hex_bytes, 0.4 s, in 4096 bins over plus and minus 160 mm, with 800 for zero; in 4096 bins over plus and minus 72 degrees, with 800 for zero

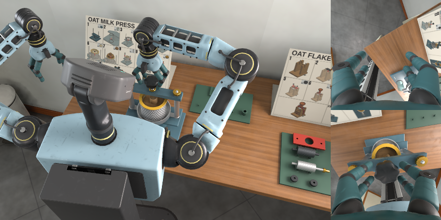R -66 804 741, 1 100 0, 92 -1 -39, 55, tips 19 -35 131, 19 36 131, -19 35 131, -19 -36 131. L -456 813 814, 0 100 0, 71 0 70, 84, tips 18 50 131, 19 -50 131, -19 -50 131, -19 50 131. Base. Camera 1083, -1 80 60, 100 2 0

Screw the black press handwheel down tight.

7FE7FA8037F880627C81580080080080080080080080080080080080080080080080080080040C800800800800800800800800800800800800800800800
